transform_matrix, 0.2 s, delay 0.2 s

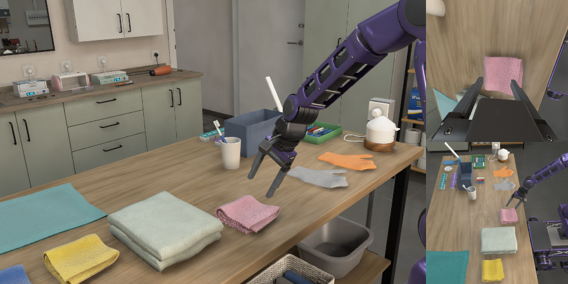R 496 -43 104, 43 8 -90, -90 4 -42, 63. Camera -108 663 554, 70 -63 -33, -68 -74 -4
matrix: -0.006 -0.905 0.426 0.496 -0.996 0.043 0.077 -0.043 -0.088 -0.424 -0.902 0.104; gripper: 0.063

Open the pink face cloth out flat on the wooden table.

matrix: 0.072 -0.941 0.331 0.473 -0.997 -0.066 0.029 -0.026 -0.006 -0.332 -0.943 0.069
